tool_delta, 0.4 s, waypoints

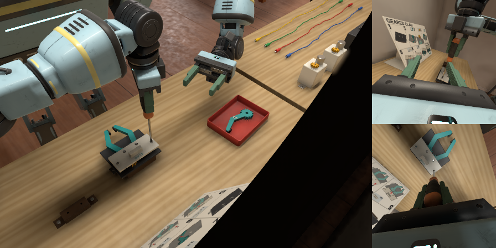R -85 483 513, 0 100 0, -32 0 95, 29. L 45 488 587, -48 0 -88, -88 0 48, 66. Base. Camera 688, 1 74 68, 100 -2 0

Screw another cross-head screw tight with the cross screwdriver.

R500498503501500592471 L500499500
